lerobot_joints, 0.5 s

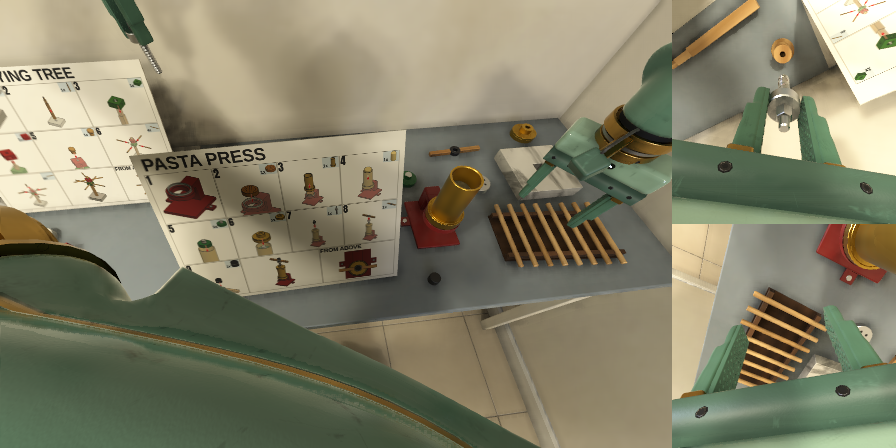R joints 111 38 -107 100 -110 96 -127, 490 -180 207, 0 0 -100, 37 93 0, 69. L joints 138 76 -112 89 151 -137 54, 423 508 348, 0 0 -100, 18 98 0, 27. Torso joints 329. Base. Camera 131 29 549, 46 21 -86, 42 -91 0
{"right_j1.pos": 110.6, "right_j2.pos": 38.2, "right_j3.pos": -106.6, "right_j4.pos": 100.5, "right_j5.pos": -110.2, "right_j6.pos": 96.2, "right_j7.pos": -127.4, "right_grip.pos": 62, "left_j1.pos": 137.7, "left_j2.pos": 76.2, "left_j3.pos": -111.9, "left_j4.pos": 89.2, "left_j5.pos": 151.1, "left_j6.pos": -137.5, "left_j7.pos": 54.4, "left_grip.pos": 24, "t1.pos": 328.9, "forward.pos": 0.0, "left.pos": 0.0, "turn_left.pos": 0.0}

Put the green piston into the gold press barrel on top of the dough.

{"right_j1.pos": 110.5, "right_j2.pos": 38.1, "right_j3.pos": -106.6, "right_j4.pos": 100.2, "right_j5.pos": -110.2, "right_j6.pos": 96.2, "right_j7.pos": -127.6, "right_grip.pos": 62, "left_j1.pos": 137.7, "left_j2.pos": 76.1, "left_j3.pos": -111.9, "left_j4.pos": 89.2, "left_j5.pos": 151.2, "left_j6.pos": -137.5, "left_j7.pos": 54.5, "left_grip.pos": 0, "t1.pos": 328.9, "forward.pos": 26.8, "left.pos": -99.5, "turn_left.pos": 13.7}
